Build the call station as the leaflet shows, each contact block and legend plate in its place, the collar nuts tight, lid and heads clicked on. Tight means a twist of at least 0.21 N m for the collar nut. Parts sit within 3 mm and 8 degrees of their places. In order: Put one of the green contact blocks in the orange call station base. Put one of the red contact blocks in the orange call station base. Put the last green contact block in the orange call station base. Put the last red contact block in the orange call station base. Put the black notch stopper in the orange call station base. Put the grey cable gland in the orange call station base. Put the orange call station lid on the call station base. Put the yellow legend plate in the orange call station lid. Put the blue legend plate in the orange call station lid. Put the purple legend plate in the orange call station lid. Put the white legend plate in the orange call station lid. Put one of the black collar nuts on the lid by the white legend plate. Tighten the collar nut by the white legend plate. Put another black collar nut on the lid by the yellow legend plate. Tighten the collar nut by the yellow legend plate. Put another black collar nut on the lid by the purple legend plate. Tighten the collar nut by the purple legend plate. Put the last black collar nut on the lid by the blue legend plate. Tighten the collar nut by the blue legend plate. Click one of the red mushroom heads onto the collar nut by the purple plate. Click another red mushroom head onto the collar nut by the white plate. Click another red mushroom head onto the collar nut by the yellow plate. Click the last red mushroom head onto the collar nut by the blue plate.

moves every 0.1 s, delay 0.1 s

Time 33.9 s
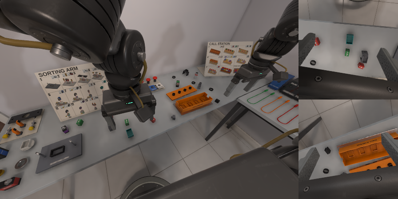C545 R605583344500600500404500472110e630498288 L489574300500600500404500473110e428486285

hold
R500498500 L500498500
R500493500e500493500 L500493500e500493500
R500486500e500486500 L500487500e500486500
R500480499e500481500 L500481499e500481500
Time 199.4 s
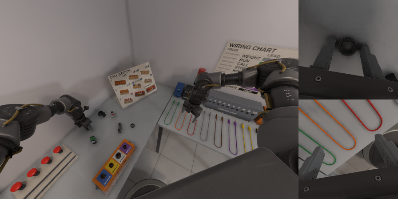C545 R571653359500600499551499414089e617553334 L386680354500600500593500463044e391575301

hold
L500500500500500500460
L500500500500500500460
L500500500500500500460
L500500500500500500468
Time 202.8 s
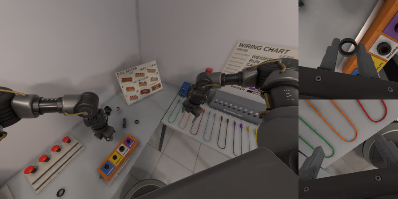C545 R571653358500600499551499414089e616553333 L441652321500600500593500463031e389558302

R501502502 L501501502 B487500519
hold
R503504504 L502502505
hold
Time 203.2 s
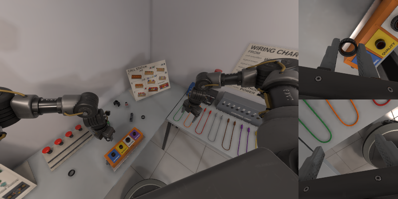C545 R571652359500600500551500414089e617553335 L441652321500600501593500463031e389558304

L499499498
hold
hold
R501501501
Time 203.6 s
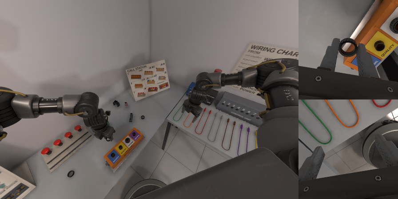C545 R571652359500600500551500414089e617553334 L441652321500600501593500463031e389558304

hold
hold
hold
L502500498500492500500e503498502
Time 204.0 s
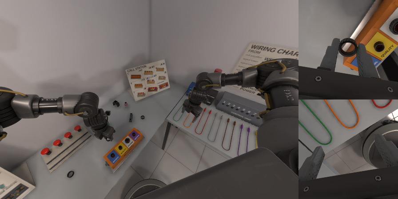C545 R571653359500600499551499414089e617553333 L441652321500600500593500463031e389558303

L504501498500483500500e506492504
Re499500500 L507501497500473500500e507495504
L509501495500467500500e506503503
L509501494500463500500e506508503
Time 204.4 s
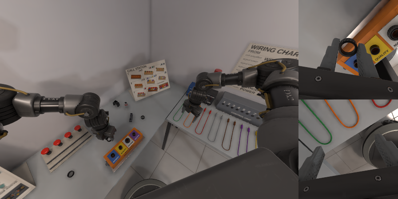C545 R571652359500600499551499414089e617553334 L443652320500600500599500484031e391556304

L509501494500462500500e507504504
Re501505499 L509502494500462500500e509497505
L510501495500462500500e509494505
L510501495500461500500
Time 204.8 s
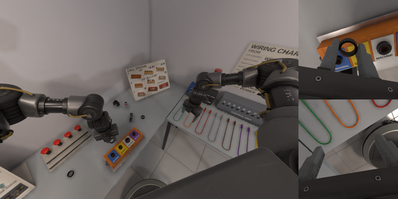C545 R571652359500600499551499414089e617553334 L447652318500600500593500537031e394557305

L509502494500461500500
L509501494500461500500
L509502494500462500500e508498504
L510501494500461500500e510494505
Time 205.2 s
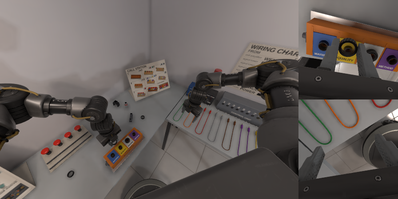C545 R571652359500600500551499414089e617553334 L451653316500600500559500581031e397559307

L510501495500461500500e508497504
L510502494500461500500
L509502495500463500500
L508506495500467500500
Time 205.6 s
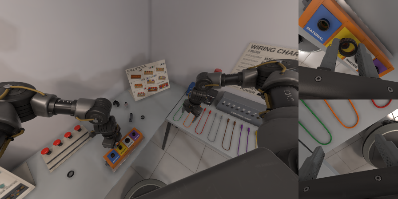C545 R571652359500600500551499414089e617553333 L454654313500600500508500600031e400558308

L506510496500474500500
L504514497500483500500
L502514499500492500500
L500510499
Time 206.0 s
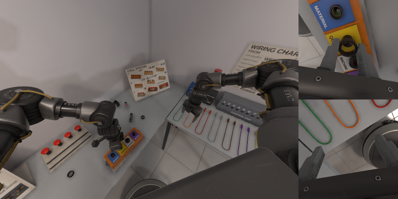C545 R571652359500600500551499414089e617553334 L457657312500600500472500596031e403564309

hold
hold
hold
L500500500
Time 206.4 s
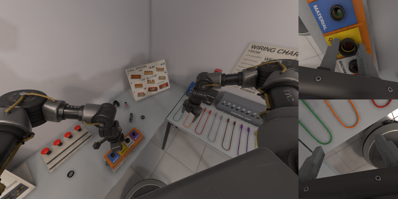C545 R571652359500600499551499414089e617553334 L457660311500600500468500595031e403566309

L500501501501500499500
hold
L500502500
L500502500
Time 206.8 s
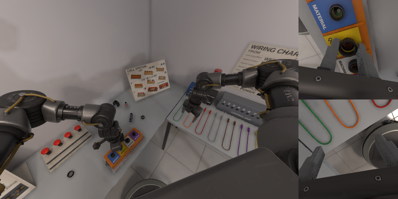C545 R571652359500600499551499414089e617553333 L457661312500600500468500595031e402566308

L500503500
L500503500
L500504500
L500504500
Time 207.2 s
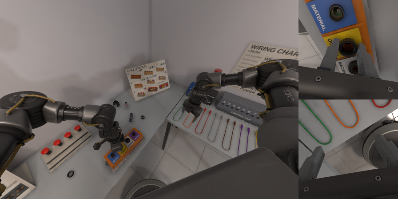C545 R571652359500600499551499414089e617553333 L457662312500600500468500595031e402567308

L500504499
L500504499
L500500500
hold
hold
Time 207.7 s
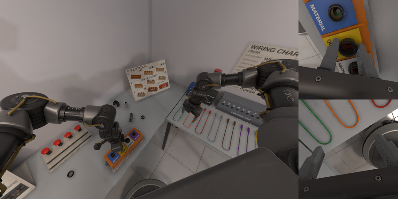C545 R571652359500600500551499414089e617553334 L457663312500600500468500595031e402568308

hold
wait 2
L500500499500523500500
L500500499500546500500
L500500499500557500500
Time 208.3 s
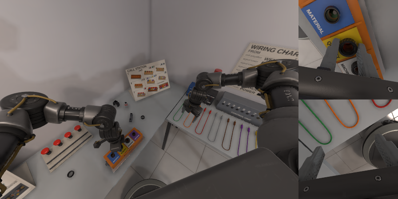C545 R571652359500600499551499414089e617553333 L457663312500600500479500598031e403568308

L500500499500558500500e505490503
L500500499500558501500
L500500498500558501500
L500500498500558500500
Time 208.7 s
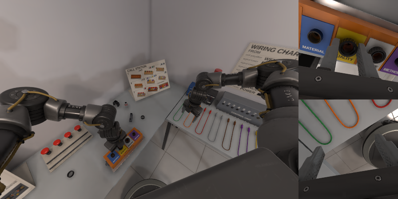C545 R571652359500600499551499414089e617553333 L458663312500600500565500576031e404564309

L500500498499558500500e506488503
L499500497499559500500
L499501497500558500500
L499501497500558501500
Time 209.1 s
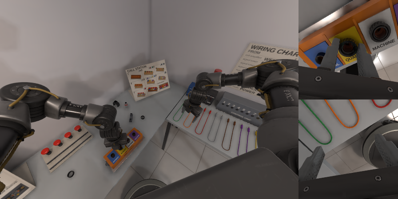C545 R571653359500600499551499414089e617553333 L458663312501600500600499503031e406560310

L499501497499559501500
L498501497499559501500e508489504
L498501497499558501500
L498501498500558501500
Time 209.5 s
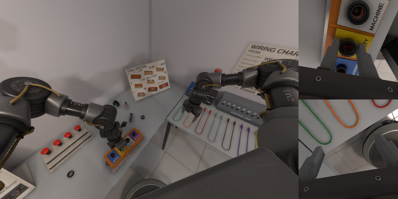C545 R571652359500600500551499414089e617553333 L458662312501600500570500429031e409556311

L498501498500559501500e502498501
L497501498500558501500
L497501499500558501500
L497501499500557501500e499503500
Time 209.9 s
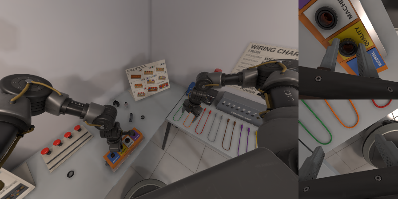C545 R571652359500600499551499414089e617553333 L458663312501600500504500400031e410554312

L497501499500558501500
L497501500500558501500
L498501500500555501500
L498501500501536501500
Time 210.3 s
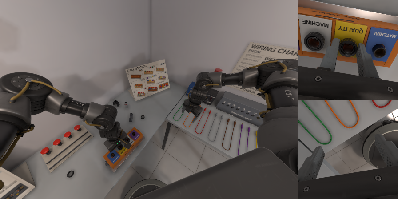C545 R571652359500600500551499414089e617553333 L458663312500600500423500437031e411553312

hold
hold
L498501500500500500500
hold
hold
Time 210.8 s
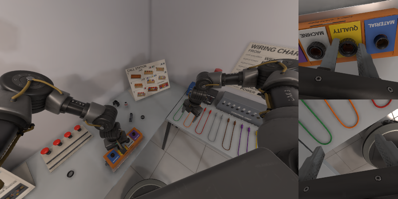C545 R571652359500600500551499414089e617553334 L458663312500600500411500455031e412552312

L500500500500500500500
hold
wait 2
L500500500500500500510
L500500500500500500509
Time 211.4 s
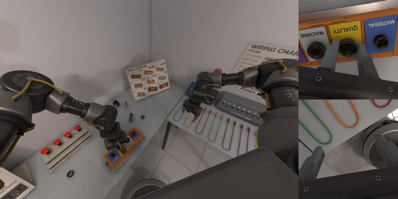C545 R571652359500600499551499414089e617553333 L458663312500600500411500455031e412552312

hold
hold
L500500500500498500500
L499500500500481500500
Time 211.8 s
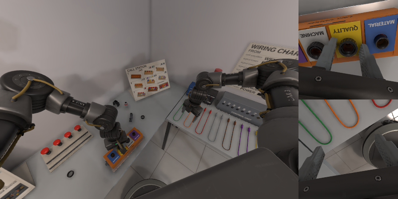C545 R571652359500600499551499414089e617553333 L458663312500600500411500455040e412552312

L498501500500459500500
L498501500500445500500
L499501500500443500500
L500500500500443500500e494509498
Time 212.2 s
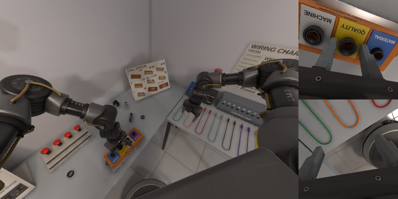C545 R571652359500600499551499414089e617553333 L458663312500600500451500413040e410555312

L501500499500442500500
L500500499501442500500
L500500499501443500500e494509498
L500499500500443500500
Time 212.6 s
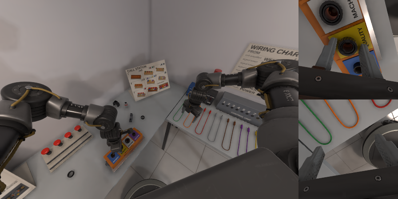C545 R571653359500600499551499414089e617554334 L458664311500600500521500402040e407560311

L500500500500443500500
L500500500500442500500e497508498
L500500500500442500500
L500499500500442500500
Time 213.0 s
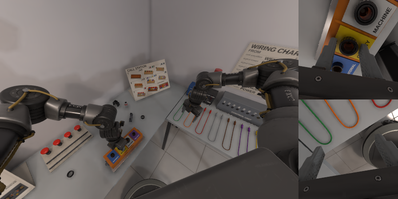C545 R571652359500600499551499414089e617553333 L458663312500600499591500459040e405563310

L500500500500443500500
L500501500500443500500
L500500500500442500500e498507498
L500500499500442500500
